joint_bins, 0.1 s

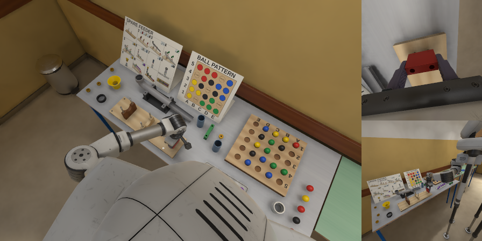R joints -98 98 110 138 105 74 63, 509 189 833, 2 9 -100, -97 26 0, 58. Torso joints 662. Base. Camera 188 20 1770, 42 18 -89, 37 -93 -1

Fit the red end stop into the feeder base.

129 127 130 127 130 127 127 112 128 128 128 128
